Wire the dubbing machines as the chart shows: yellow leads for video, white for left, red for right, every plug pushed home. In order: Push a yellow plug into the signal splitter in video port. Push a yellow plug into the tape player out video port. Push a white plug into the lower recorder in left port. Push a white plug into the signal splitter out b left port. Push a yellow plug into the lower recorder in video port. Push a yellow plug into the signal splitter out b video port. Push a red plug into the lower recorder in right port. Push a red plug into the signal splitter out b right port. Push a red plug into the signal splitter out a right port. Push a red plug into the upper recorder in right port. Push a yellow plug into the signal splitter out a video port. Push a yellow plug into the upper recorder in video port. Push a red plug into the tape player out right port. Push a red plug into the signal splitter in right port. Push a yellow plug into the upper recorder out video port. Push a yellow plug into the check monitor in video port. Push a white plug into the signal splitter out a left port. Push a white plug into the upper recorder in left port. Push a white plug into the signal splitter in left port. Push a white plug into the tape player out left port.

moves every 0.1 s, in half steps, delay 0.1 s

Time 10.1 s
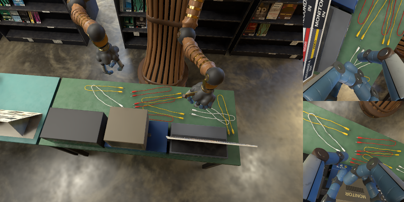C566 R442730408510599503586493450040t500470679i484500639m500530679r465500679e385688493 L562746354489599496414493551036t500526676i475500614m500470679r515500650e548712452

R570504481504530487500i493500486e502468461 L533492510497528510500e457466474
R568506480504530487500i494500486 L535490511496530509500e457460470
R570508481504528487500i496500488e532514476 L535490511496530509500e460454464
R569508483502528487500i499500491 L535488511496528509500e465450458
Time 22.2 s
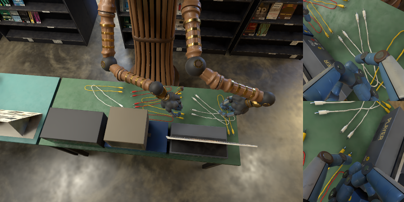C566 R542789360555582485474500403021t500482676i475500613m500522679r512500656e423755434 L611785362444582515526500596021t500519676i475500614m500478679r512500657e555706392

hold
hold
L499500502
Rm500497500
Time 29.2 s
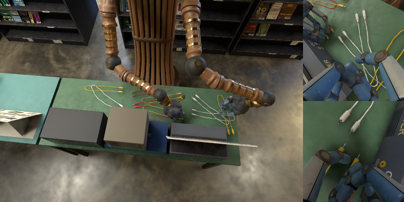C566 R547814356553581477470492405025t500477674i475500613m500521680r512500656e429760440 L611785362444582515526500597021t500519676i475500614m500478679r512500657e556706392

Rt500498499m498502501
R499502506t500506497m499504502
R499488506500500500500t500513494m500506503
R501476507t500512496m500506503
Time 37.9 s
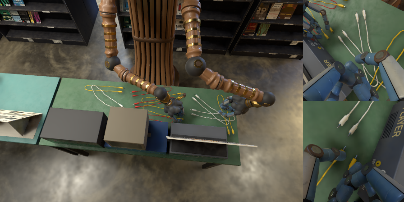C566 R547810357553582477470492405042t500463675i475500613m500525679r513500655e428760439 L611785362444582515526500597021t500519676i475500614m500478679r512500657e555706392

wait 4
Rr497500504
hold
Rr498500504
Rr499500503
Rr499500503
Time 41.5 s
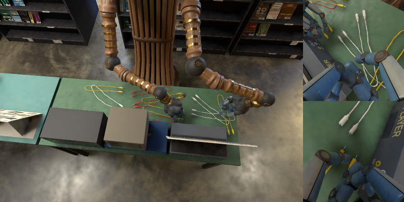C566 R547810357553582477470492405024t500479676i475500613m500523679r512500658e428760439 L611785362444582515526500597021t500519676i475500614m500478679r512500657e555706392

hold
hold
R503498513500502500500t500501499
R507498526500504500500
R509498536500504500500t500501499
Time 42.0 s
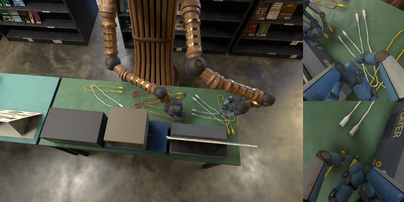C566 R547810359553582476469492405022t500481675i475500613m500523679r512500658e428760439 L611785362444582515526500597021t500519676i475500614m500478679r512500657e555706392

R510502538500506500500t500501499
R507510530500508500500t500500499
R503518521500506500500t500496501
R500518509t500496501
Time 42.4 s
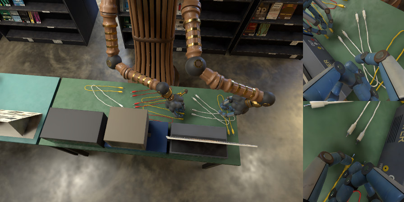C566 R549811365551582474464492407022t500481673i475500613m500523679r512500658e429764444 L611785362444582515526500597021t500519676i475500614m500478679r512500657e555706392

R496518503
R496510500
hold
hold
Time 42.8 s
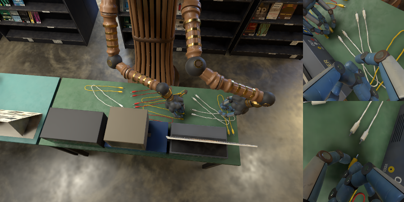C566 R549815366551582474464493407025t500477675i475500613m501522679r512500658e429765446 L611785362444582515526500597021t500519676i475500614m500478679r512500657e555706392

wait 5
R499496502
R500494500
hold
hold
hold
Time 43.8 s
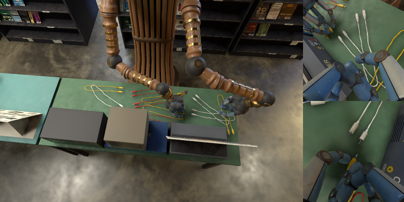C566 R549814365551582474464493407025t500477675i475500613m500522679r512500658e429765446 L611785362444582515526500597021t500519676i475500614m500478679r512500657e555706392

Rt500505499m500498500
hold
Rt500505499m500498500
Rt500505499m500498500
Rt500505499m500498500
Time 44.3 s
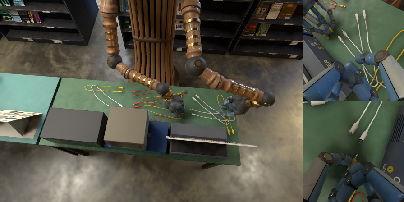C566 R549814365551582474464493407018t500483674i475500613m500520679r512500658e429765446 L611785362444582515526500597021t500519676i475500614m500478679r512500657e555706392

Rt500505499m500498500
Rt500505499m500498500
Rt500505499m500498500
Rt500505499m500498500
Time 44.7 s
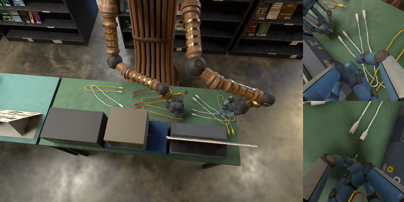C566 R549814365551582474464493407009t500489672i475500613m500518679r512500658e429765446 L611785362444582515526500597021t500519676i475500614m500478679r512500657e555706392

Rt500505499m500498500
Rt500504499m500498500
Rt500504499m500498500
Rt500504499m500498500
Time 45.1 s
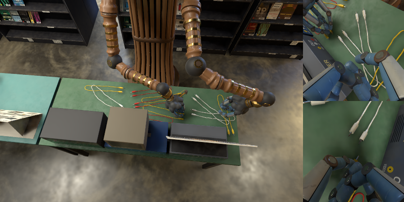C566 R549814365551582474464493407003t500494672i475500613m500516679r512501657e429765446 L611785362444582515526500597021t500519676i475500614m500478679r512500657e555706392

Rt500504500m499498500
Rt500504498
Rm498498500
Rt500501499
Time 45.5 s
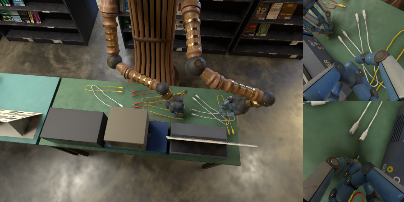C566 R549814365551582474464493407002t500495673i475500613m500517681r512501657e429765446 L611785362444582515526500597021t500519676i475500614m500478679r512500657e555706392

Rt500497502m498500500
Rt500496501m498502500
Rt500496501
Rt500496501
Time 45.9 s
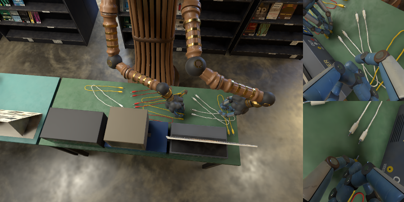C566 R549814365551582474464493407006t500492674i475500613m500518681r512501657e429765446 L611785362444582515526500597021t500519676i475500614m500478679r512500657e555706392

Rt500496501m499502500
Rt500496501m499502500
Rt500496501m500502500
Rt500496501m500502500
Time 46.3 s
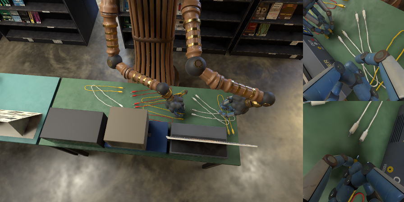C566 R549814365551582474464493407012t500487675i475500613m500519680r512500657e429765446 L611785362444582515526500597021t500519676i475500614m500478679r512500657e555706392

Rt500496501m500502500
Rt500496501m501502500
Rt500496501
Rt500496501m500501500
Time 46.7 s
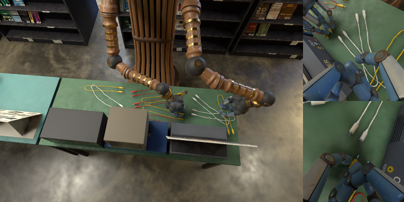C566 R549814365551582474464493407019t500482677i475500613m500521680r512500657e429765446 L611785362444582515526500597021t500519676i475500614m500478679r512500657e555706392

Rt500496501m500502500
Rt500496501
R496492500500498500500t500496501
R493482496500492500500t500496501m500500499
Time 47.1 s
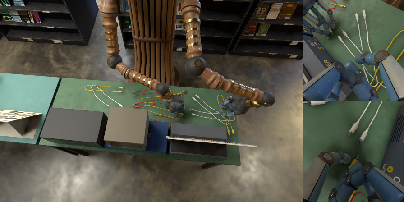C566 R549814365551582474464493407025t500478678i475500613m500522680r512500657e429765446 L611785362444582515526500597021t500519676i475500614m500478679r512500657e555706392

R494480495500490500500t500496501
Rt500496500
Rt500496501
Rt500496501
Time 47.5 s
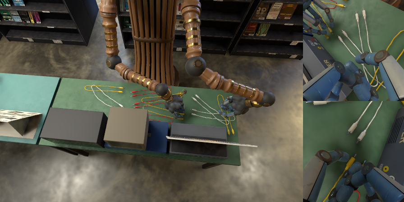C566 R549811364552582476469493405030t500472679i475500613m500522679r512500657e428763444 L611785362444582515526500597021t500519676i475500614m500478679r512500657e555706392

Rt500500499i500500502m500502500r499500502
Rt500501499
Rt500502499m500502500
Rt500502499r499499501
Rt500502499
Rt500502499
Rt500502499i499500502
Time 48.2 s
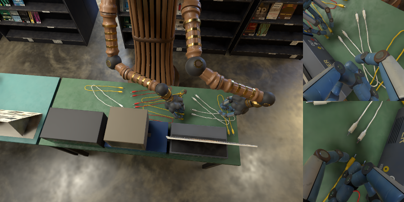C566 R549811364552582476469493405031t500473677i475500614m500524679r510500660e428763444 L611785362444582515526500597021t500519676i475500614m500478679r512500657e555706392

Rt500502499r501500500
Rt500502499
Rt500502499i500500501
Rt500502499
Rt500502499
Rt500501499
Rt500501499
Rt500501499
Rt500501499
hold
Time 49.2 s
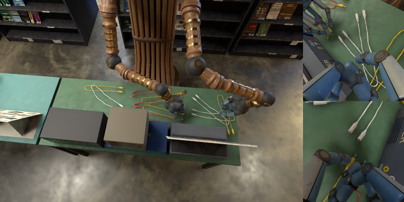C566 R549811364552582476469493405026t500479674i474500615m500524679r509500661e428763444 L611785362444582515526500597021t500519676i475500614m500478679r512500657e555706392

Rt500500499
Rt500496501
Rt500496501
hold
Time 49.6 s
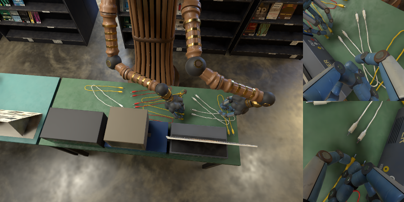C566 R549811364552582476469493405028t500477674i474500615m500524679r509500661e428763444 L611785362444582515526500597021t500519676i475500614m500478679r512500657e555706392

Rt500498500
hold
hold
Rt500501499
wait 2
Rt500501499
hold
Rt500502498
R498500504496502500500t500505496e497498496
R498502504493506501500t500505496
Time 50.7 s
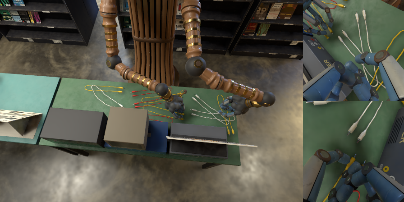C566 R549812364552582476468492405028t500477672i474500615m500524679r509500661e428763444 L611785362444582515526500597021t500519676i475500614m500478679r512500657e555706392

R498500504493506501500t500505496
Rt500504497
Rt500502498
hold
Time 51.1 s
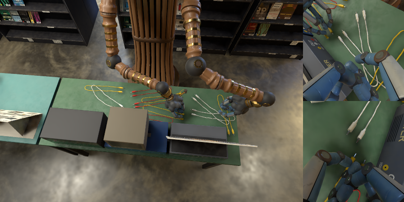C566 R549812364551581471466488407022t500483667i474500615m500524679r509500661e428765445 L611785362444582515526500597021t500519676i475500614m500478679r512500657e555706392

hold
R499498502
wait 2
Rt500500501
hold
Rt500500501
Rt500500501
Rt500499501
Rt500499502
Rt500499502
Rt500499502
Rt500499502
Rt500499500
Rt500501497
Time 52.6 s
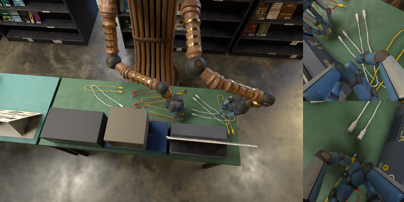C566 R549812364551581471466488407024t500481671i474500615m500524679r509500661e428765445 L611785362444582515526500597021t500519676i475500614m500478679r512500657e555706392

Rt500500498
Rt500501498
Rt500502497
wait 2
R499496502t500501498
R499480502t500501499
R499462502
R498460504
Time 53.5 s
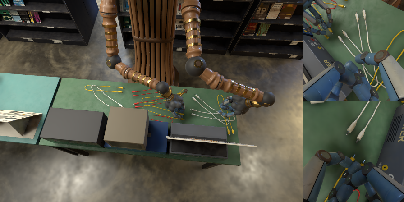C566 R549810364551581471466488407021t500483666i474500615m500524679r509500661e428764445 L611785362444582515526500597021t500519676i475500614m500478679r512500657e555706392

R498468504
R497480501
hold
Rt500500501
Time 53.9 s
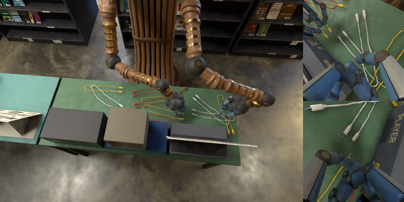C566 R549804365551581471466488407021t500484666i474500615m500524679r509500661e428763443 L611785362444582515526500597021t500519676i475500614m500478679r512500657e555706392

R499498502
Rt500475512i514500531m500504499r482500510
Rt500425514i552500563m500491492r473500512
Rt500426508i556500557m500507500r463500515
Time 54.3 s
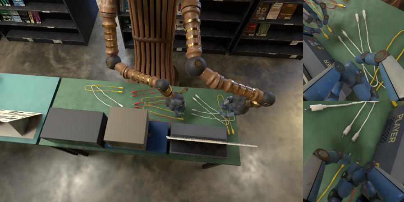C566 R549804364551581471466488407038t500468675i479500631m500525678r499500667e428763443 L611785362444582515526500597021t500519676i475500614m500478679r512500657e555706392

Rt500456499i545500533
Rt500487497
Rt500500499
Rt500504499i502500501
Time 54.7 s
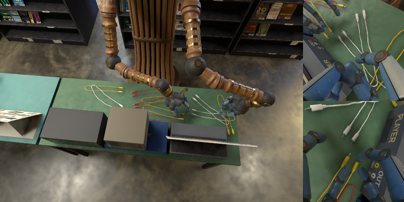C566 R549804364551581471466488407104t500407679i531500678m500531678r470500678e428763443 L611785362444582515526500597021t500519676i475500614m500478679r512500657e555706392

Rt500510500
Rt500514499
Rt500516500
Rt500514500
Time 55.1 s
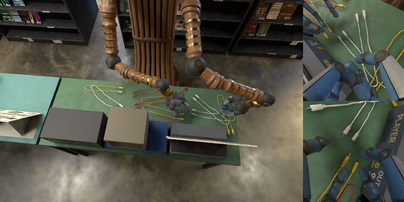C566 R549804364551581471466488407092t500420679i532500679m500531678r469500678e428763443 L611785362444582515526500597021t500519676i475500614m500478679r512500657e555706392

Rt500512500
Rt500512500
Rt500512500
Rt500512500
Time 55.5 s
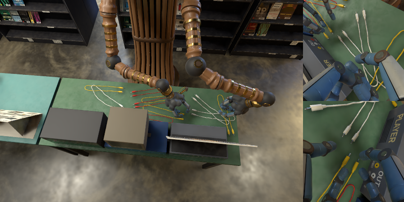C566 R549804364551581471466488407075t500437679i532500679m500531678r469500678e428763443 L611785362444582515526500597021t500519676i475500614m500478679r512500657e555706392

Rt500512500
Rt500512500
Rt500512500
Rt500512500
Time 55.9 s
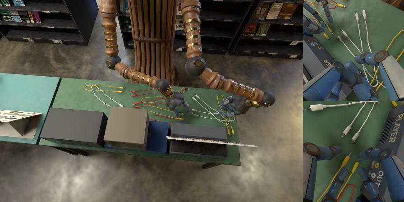C566 R549804364551581471466488407059t500452679i532500679m500531678r469500678e428763443 L611785362444582515526500597021t500519676i475500614m500478679r512500657e555706392

Rt500512500
Rt500505498i491500496m500492497r508500497
Rt500514493i476500488m500477489r523500489
Rt500504501i502500501m500502501r498500501
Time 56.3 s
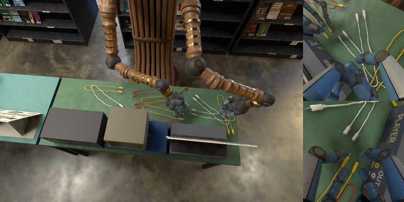C566 R549804364551581471466488407043t500465678i527500677m500527677r473500677e428763443 L611785362444582515526500597021t500519676i475500614m500478679r512500657e555706392

Rt500505499i497500499m500497499r503500499
Rt500494504i514500506m500513506r486500506
Rt500499501i504500502m500504502r495500502
Rt500498502i508500503m500508503r492500503
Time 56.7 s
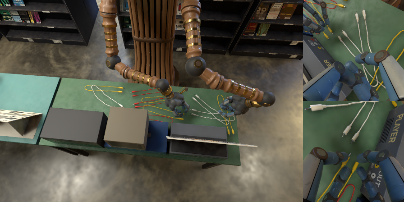C566 R549804364551581471466488407038t500469678i526500677m500526677r474500677e428763443 L611785362444582515526500597021t500519676i475500614m500478679r512500657e555706392

hold
hold
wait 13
Ri493500500
Ri484500493
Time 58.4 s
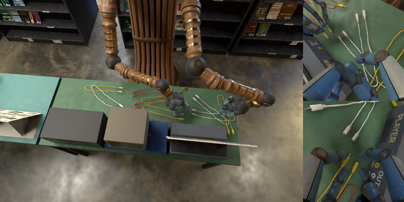C566 R549804364551581471466488407044t500468679i531500679m500532679r469500679e428763443 L611785362444582515526500597021t500519676i475500614m500478679r512500657e555706392

Ri484500492
Ri485500492
Ri486500491
Ri486500490
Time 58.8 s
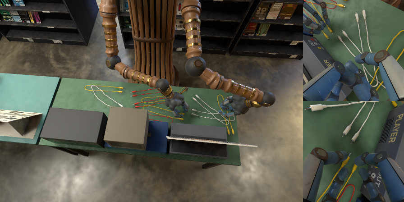C566 R549804364551581471466488407044t500468679i515500671m500532679r469500679e428763443 L611785362444582515526500597021t500519676i475500614m500478679r512500657e555706392

Ri486500490
Ri487500489
Ri488500489
Ri489500488
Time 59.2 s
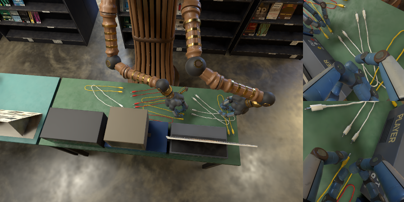C566 R549804364551581471466488407044t500468679i498500659m500532679r469500679e428763443 L611785362444582515526500597021t500519676i475500614m500478679r512500657e555706392

Ri489500488
Ri490500487
Ri491500487
Ri491500486
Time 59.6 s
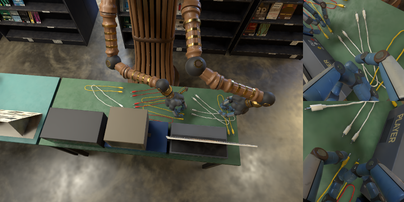C566 R549804364551581471466488407044t500468679i484500644m500532679r469500679e428763443 L611785362444582515526500597021t500519676i475500614m500478679r512500657e555706392

Ri492500486
Ri494500487
Ri497500490
Ri499500493
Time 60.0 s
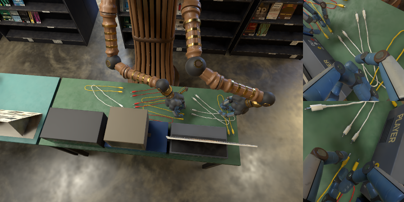C566 R549804364551581471466488407044t500468679i474500627m500532679r469500679e428763443 L611785362444582515526500597021t500519676i475500614m500478679r512500657e555706392

Ri500500494
Ri501500494
Ri501500494
Ri501500495
Rr507500500
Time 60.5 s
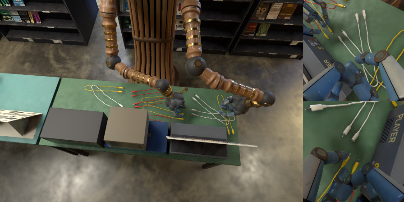C566 R549804364551581471466488407044t500468679i474500615m500532679r469500679e428763443 L611785362444582515526500597021t500519676i475500614m500478679r512500657e555706392

Rr510500498
Rr511500497
Rr512500496
Rr512500496
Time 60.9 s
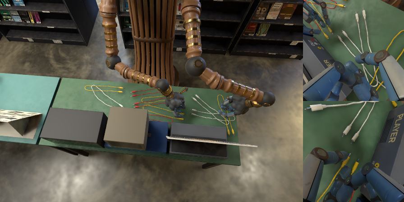C566 R549804364551581471466488407044t500468679i474500613m500532679r479500677e428763443 L611785362444582515526500597021t500519676i475500614m500478679r512500657e555706392

Rr512500495
Rr512500495
Rr511500494
Rr511500494
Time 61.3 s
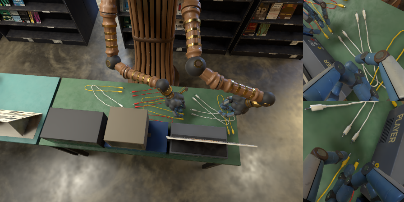C566 R549804364551581471466488407044t500468679i474500613m500532679r493500671e428763443 L611785362444582515526500597021t500519676i475500614m500478679r512500657e555706392

Rr511500494
Rr510500494
Rr507500496
hold
